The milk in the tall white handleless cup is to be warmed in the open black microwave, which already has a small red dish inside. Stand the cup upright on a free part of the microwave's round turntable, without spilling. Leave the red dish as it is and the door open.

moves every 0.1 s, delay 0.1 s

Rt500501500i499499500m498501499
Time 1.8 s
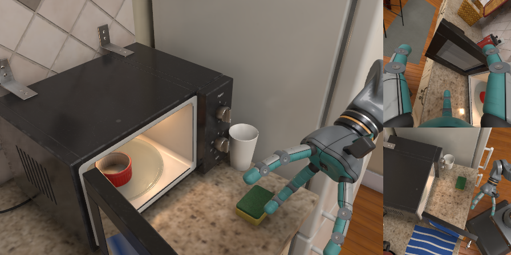C536 R532603338431551449437492577142t500418647i571541647m429541647e600545300

Ri496498501m497502499
Rt500519506i484491505m497502498
Rt500524507i483491505m498501499
Rt500524506i483490504
Rt500524503i487492502
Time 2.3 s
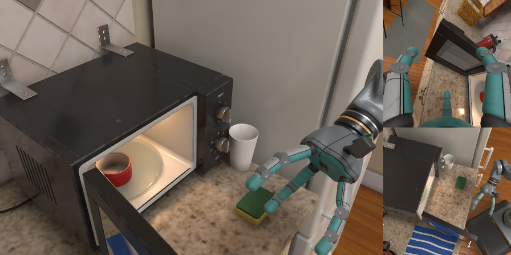C536 R532603338431551449437492577130t500434652i558534651m426542645e600545300

Rt500517501i490494500
Rt500512500i493496500
Rt500507499i494497499
Rt500506498i495497498
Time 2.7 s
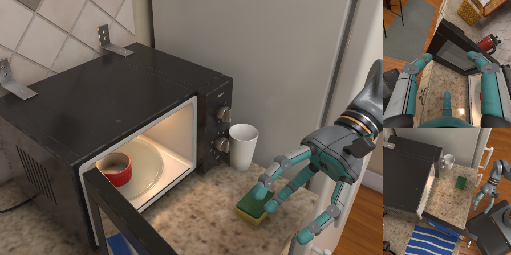C536 R532603338431551449437492577102t500459655i544525652m426543645e600545300

Rt500506498i495497498
Rt500508497i495497498
Rt500509496i495497498
Rt500509496i495497498
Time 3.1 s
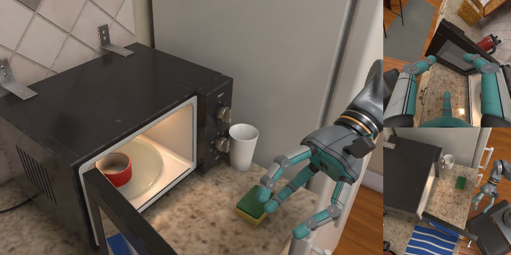C536 R532603338431551449437492577093t500466652i538522650m426543645e600545300

Rt500507496i495497497
R500501503501501500500
R502504513503503502500
R504509526506506503500
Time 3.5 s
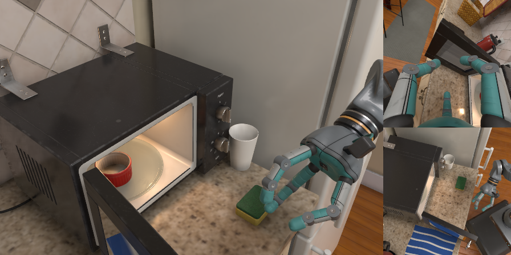C536 R532603338431551449437492577081t500477647i532518647m426543645e600545300

R507516543511510505500
R509520555514512505500
R511523562516514505500
R511524564517515504500
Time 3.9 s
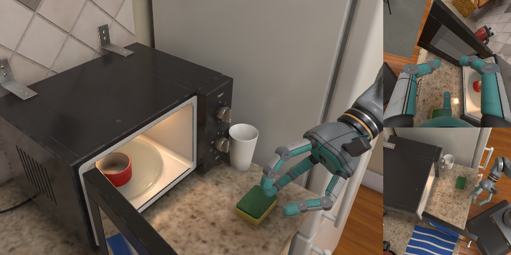C536 R534608354423552464447479582080t500477647i531518646m426543645e598545307

R510524564518515503500
R510524564518515501500
R509523565518515500500
R509523566518515498500
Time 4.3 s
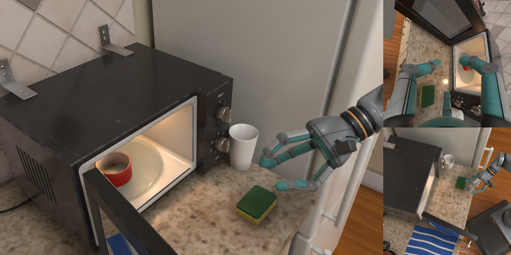C536 R537616373417554485460463584080t500477647i531518646m426543645e597545314

R509523566518515497500
R508523565517515496500
R508523565517515495500
R508523565516514494500
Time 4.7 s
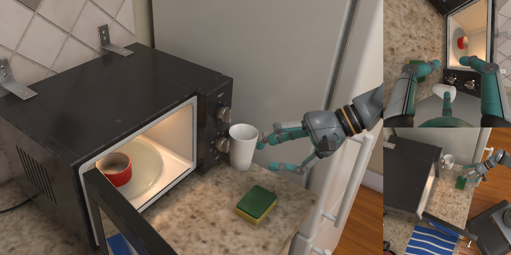C536 R540624396418556509472447580080t500477647i531518646m426543645e596546324

R508522565516514493500
R507521562514513493500
R505518551512511493500
R503513539509509494500
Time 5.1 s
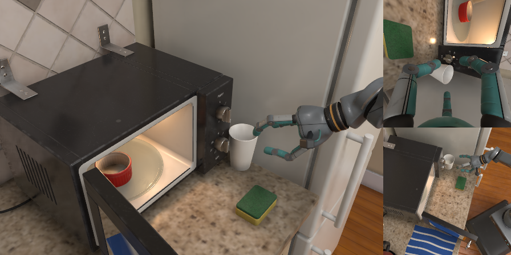C536 R543631419425558531480435573080t500477647i531518646m426543645e595549336

R502507523
hold
hold
hold
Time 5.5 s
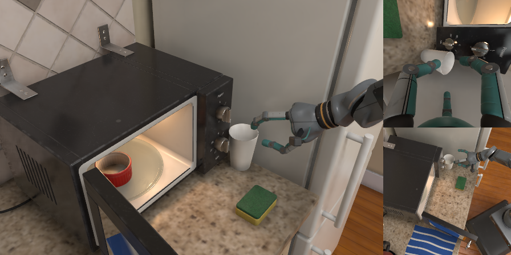C536 R544635429430559541482430569080t500477647i531518646m426543645e594551341

hold
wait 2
R498499499
hold
hold
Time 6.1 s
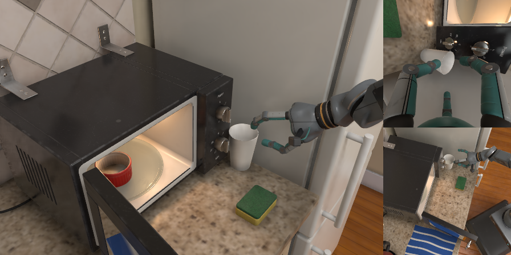C536 R544635429431559542482430569080t500477647i531518646m426543645e594551341

hold
R499500500501500501500
R497507501502500503500
R495516502504499507500
R492527504506498511500
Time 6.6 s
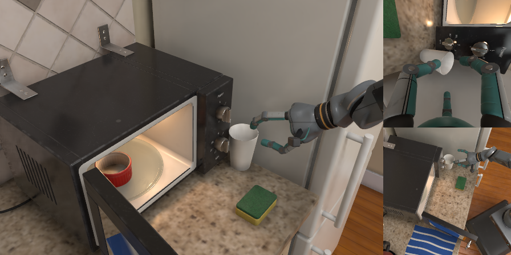C536 R544635429430558542483429569080t500477647i531518646m426543645e594551341

R491534505509497514500
R490537507509498515500
R489536508509498515500
R487531509507499512500
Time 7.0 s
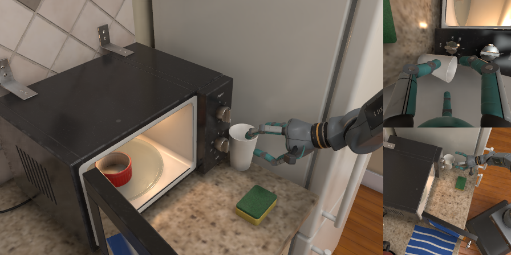C536 R540645431421544544492422562081t500477647i531518646m426543645e594557354

R486526510506499508500
R485518510
R486512510
R489506510
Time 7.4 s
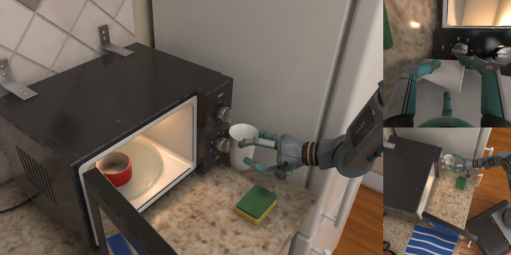C536 R536655435417532545500418557080t500477647i531518646m426543645e592566368

R493503508
R496501506
hold
hold
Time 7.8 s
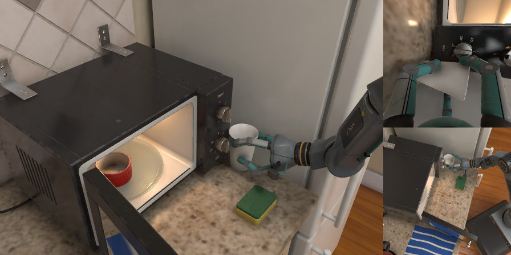C536 R533657438416531545500417556081t500477647i531518646m426543645e590568371

hold
Rm505498501
Rt500501500m507496502
Rm516491506
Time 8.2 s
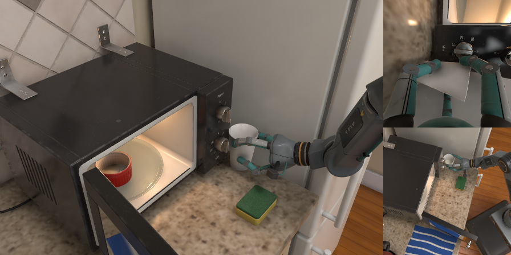C536 R533657438417531545500417556080t500477647i531518646m427542645e590569371

Rm516490505
Rm515491504
Rm510494501
Rm513493502
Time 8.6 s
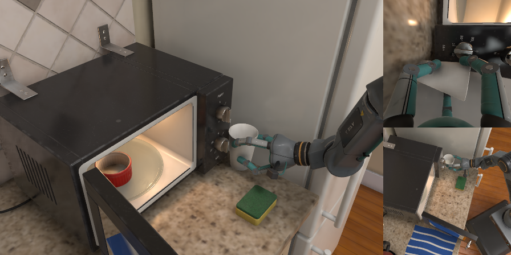C536 R533657438417531546500417556068t500477647i532518646m442534650e590569371

Rt500500499i498500500m517491502
Ri497501501m517490502
Ri495502501
Rt500502499i494503500
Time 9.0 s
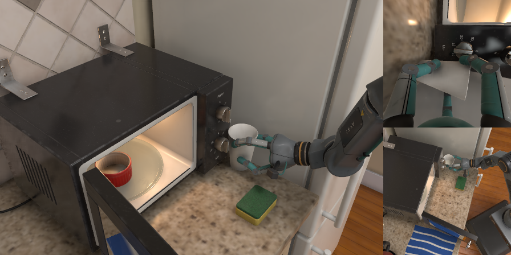C536 R533657438417531546500417556068t500476647i533517647m444533651e590569371

Rt500504499i492504499
hold
hold
R501494497500500501500
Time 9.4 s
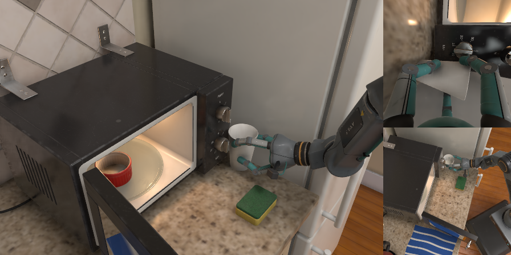C536 R533657438417531546500417556067t500477646i531518647m443532651e590569371

R504489494
R509482489
R512478483500499500500
R510475472
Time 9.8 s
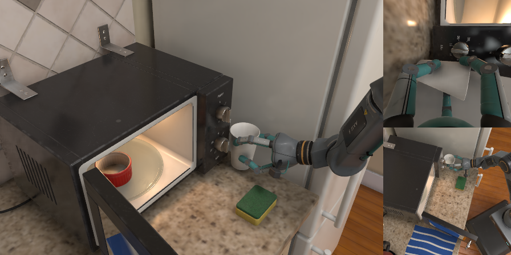C536 R534654437416530546501418557067t500477646i531518647m443532651e591567369

R504476462
R492480455500499500500
R482484453500498500500
R471487456
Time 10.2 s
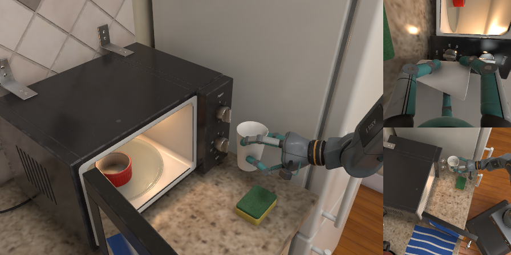C536 R536646426416531545500418557067t500477646i531518647m443531651e592559358

R464489460500498500500
R458490466500498500500
R454491471
R451492475500498500500
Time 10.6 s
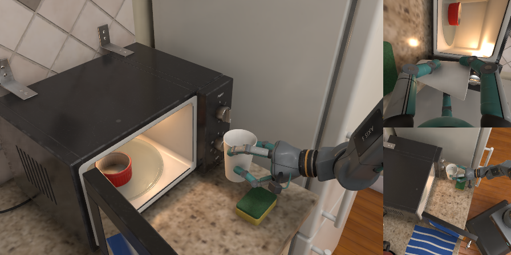C536 R525643412415531543499418557067t500477646i531518647m443531651e587554348

R449492479
R449493485
R450494491500499500500
R457496496
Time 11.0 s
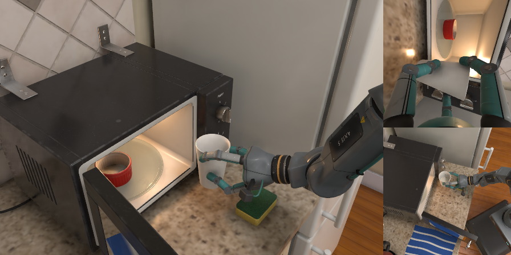C536 R506640404415531542498418557067t500477646i531518647m443531651e578553342

R467497500500499500500
R481498501
hold
R498499500
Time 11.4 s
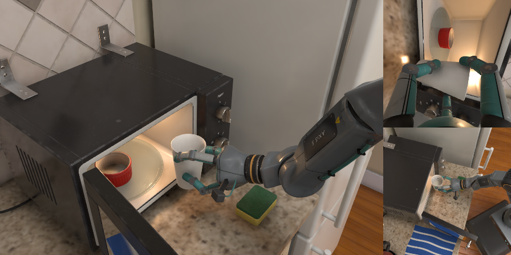C536 R496639404414531541498418557067t500477646i531518647m443531651e574554342

hold
hold
R495499504
R488499509
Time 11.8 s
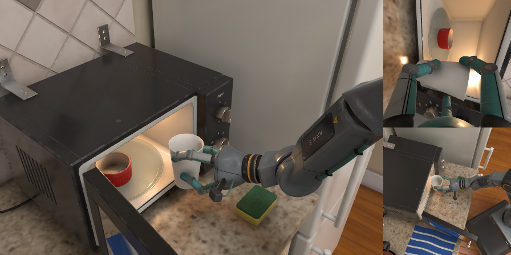C536 R495639404414531541498418557067t500477646i531518647m443531651e574554342

R478500517501499500500
R470501523
R466501527
R465500528
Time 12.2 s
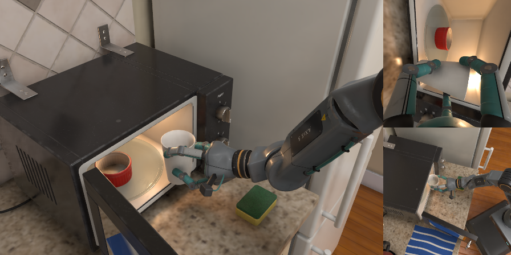C536 R489639408414531541497418556067t500477646i531518647m443531651e570557345

R467500527500499500500
R469500525
R472500522
R475500520
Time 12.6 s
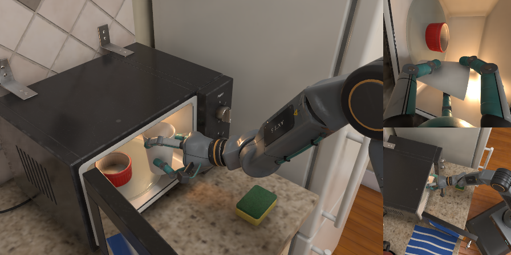C536 R477640418414531540496418557067t500477646i531518647m443531651e564562351

R478500518
R482501515
R486503511
R491506507
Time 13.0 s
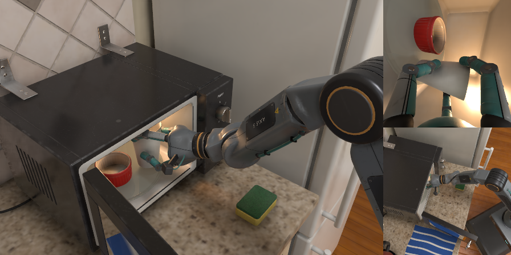C536 R469641424413531540497418557067t500477646i531518647m443531651e559566355

R495507504
R498506501
R500504500
hold
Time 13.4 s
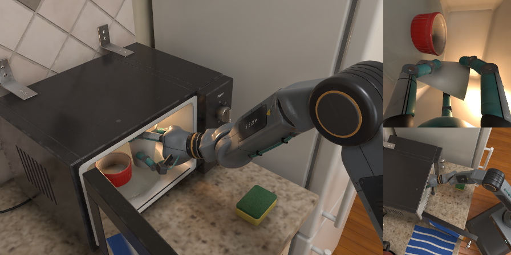C536 R467643426414531540497418557067t500477646i531518647m443531651e557569357

hold
hold
Rt500490500i512507500m499501501
Rt500487499i513507500m501499502
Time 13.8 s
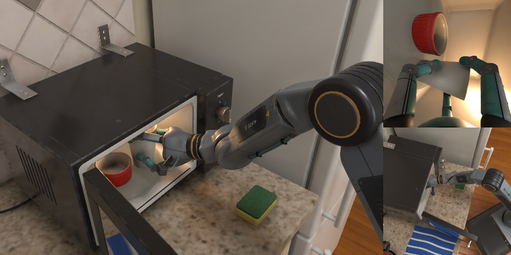C536 R467644426414531540497418556067t500477646i531518647m443532651e557569358

Rt500487499i513508500m503498502
Rt500497500i511507499m498500501
R500499499500499500500t500504501i500501500m493503499
Rt500507501i495497500m490506497
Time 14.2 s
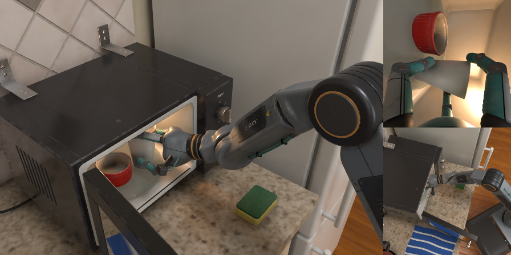C536 R467644426414531540497418556088t500465646i546527647m442532653e557569358

Rt500504500m490507495
hold
hold
Ri500499499
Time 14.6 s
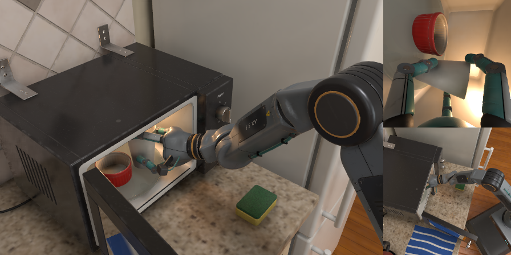C536 R467644426413531539496418556088t500470646i541524647m432539649e557569358

hold
Rm500500499
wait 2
R505499496
R510499492
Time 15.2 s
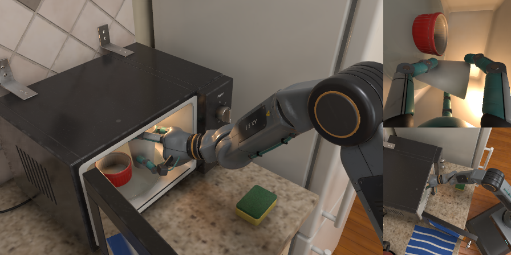C536 R467644426413531539496418557088t500470646i540523646m431540647e557569358

R518498486
R523497482
R528495474500501499500
R530491467499502498500
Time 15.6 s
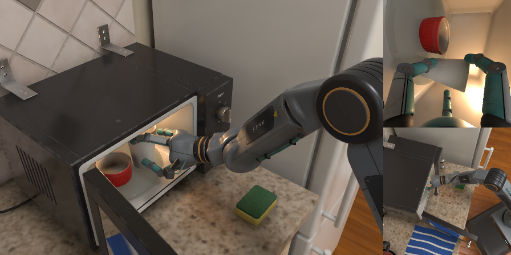C536 R472643423413531539496418556088t500470646i540523646m431540647e559567356

R532486460497503495500
R532480456496504492500
R534476456494504489500
R535473457493505487500
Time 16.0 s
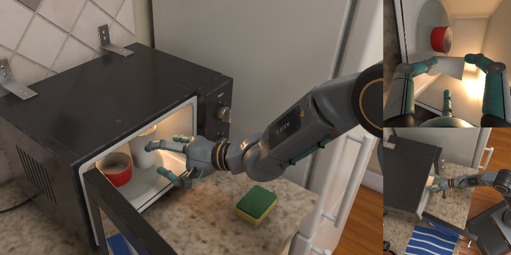C536 R482640411416536541494419558088t500470646i540523646m431540647e567557345

R535472460492505486500
R534473463493505486500
R529476470494505488500
R522482479495504491500
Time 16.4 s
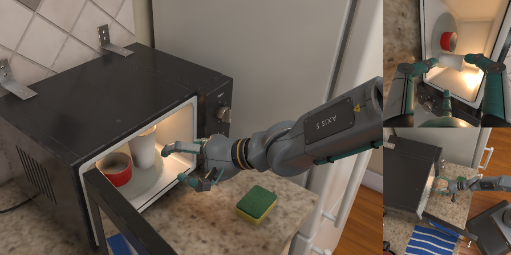C536 R494631396425551542486426565089t500470646i541523646m431540647e581548326

R513489489497503494500
hold
R501498499
hold
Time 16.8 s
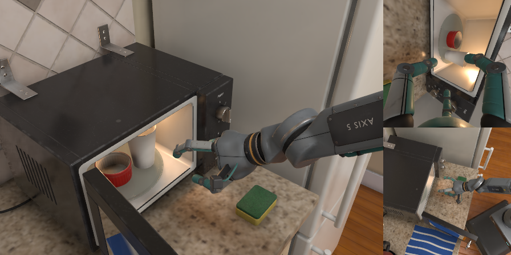C536 R501627391431558542483430569089t500470646i541523646m431540647e588546317

hold
R500500500
hold
hold
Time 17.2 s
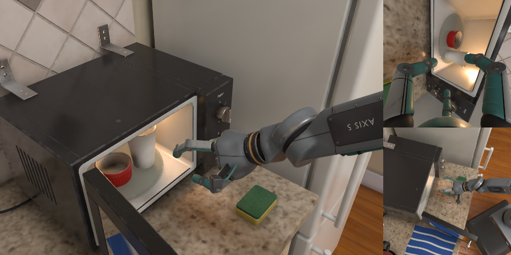C536 R500626391431559542483430569089t500470646i541523646m431540647e588546317

hold
hold
hold
hold
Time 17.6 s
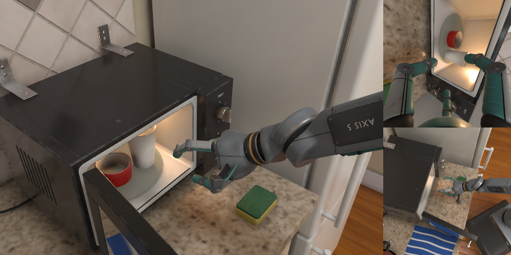C536 R501627391431559542483430569089t500470646i541523646m431540647e588546317

hold
hold
hold
hold
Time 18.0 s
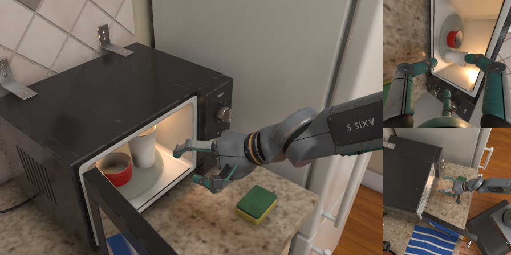C536 R501627391431559542482430569089t500470646i541523646m431540647e588546317

done
